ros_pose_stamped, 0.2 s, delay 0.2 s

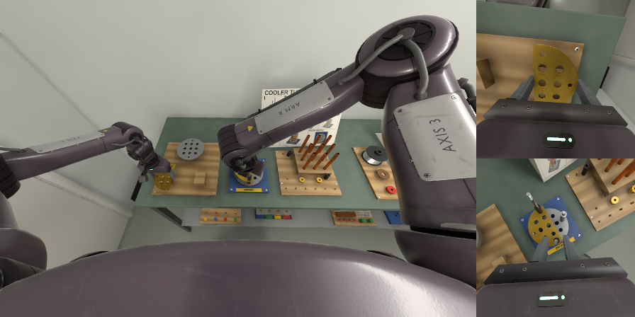R 445 -49 1022, 39 -19 -90, -44 -90 0, 29. L 472 351 895, 0 -1 -100, 1 100 -1, 83. Base. Head 0 56. Camera 127 3 1561, 55 0 -83, 0 -100 0
right_pose: {position: {x: 0.4453, y: -0.0491, z: 1.0222}, orientation: {x: 0.950, y: -0.219, z: 0.218, w: 0.051}}
right_gripper: {position: 0.0293}
left_pose: {position: {x: 0.4716, y: 0.3510, z: 0.8954}, orientation: {x: -0.007, y: -1.000, z: 0.003, w: 0.000}}
left_gripper: {position: 0.0835}
base: {forward: 0.0000, left: 0.0000, turn_left: 0.000}
head: {pan: -0.002, tilt: 0.978}

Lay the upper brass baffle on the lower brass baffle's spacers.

right_pose: {position: {x: 0.4462, y: -0.0572, z: 1.0546}, orientation: {x: 0.950, y: -0.219, z: 0.218, w: 0.051}}
left_pose: {position: {x: 0.4723, y: 0.3435, z: 0.9217}, orientation: {x: -0.028, y: -1.000, z: 0.004, w: 0.002}}
left_gripper: {position: 0.0755}
